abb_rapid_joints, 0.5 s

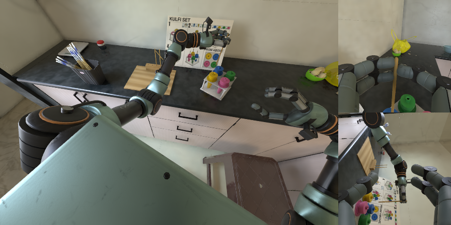R joints 22 23 107 112 -84 -52, 479 -103 251, 0 100 0, 0 0 100, 52, tips 0 -35 146, 12 34 147, -12 34 147. L joints 48 7 73 75 -59 36, 763 108 285, 63 -78 0, -78 -63 0, 1, tips 0 11 129, 12 -7 130, -12 -7 130. Torso joints 646. Base. Head 32 57. Camera 114 37 544, 46 29 -84, 53 -85 0
T_ROB_R: MoveAbsJ [22.2,22.6,106.9,111.6,-83.6,-52.2], vmax, fine, tool0;
T_ROB_R: g_MoveTo 52.5;
T_ROB_R: Set_thumb [0.0,-35.3,145.7];
T_ROB_R: Set_index [11.5,34.2,146.7];
T_ROB_R: Set_middle [-11.5,34.3,147.0];
T_ROB_L: MoveAbsJ [47.6,6.8,72.8,74.8,-58.8,35.8], vmax, fine, tool0;
T_ROB_L: g_MoveTo 0.8;
T_ROB_L: Set_thumb [0.0,10.8,129.5];
T_ROB_L: Set_index [11.5,-7.0,130.3];
T_ROB_L: Set_middle [-11.5,-7.2,130.1];
Set_torso [645.8];
Set_base [0.0,0.0,0.0];
Set_head [31.9,57.0];

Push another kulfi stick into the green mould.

T_ROB_R: g_MoveTo 52.9;
T_ROB_R: Set_thumb [0.0,-35.6,145.7];
T_ROB_R: Set_index [11.5,34.5,146.8];
T_ROB_R: Set_middle [-11.5,34.5,147.0];
T_ROB_L: MoveAbsJ [50.7,-0.6,67.2,70.1,-58.3,33.3], vmax, fine, tool0;
T_ROB_L: g_MoveTo 0.0;
T_ROB_L: Set_thumb [0.0,8.4,128.3];
T_ROB_L: Set_index [11.5,-4.6,129.7];
T_ROB_L: Set_middle [-11.5,-4.9,129.6];
Set_base [0.2,0.1,0.0];
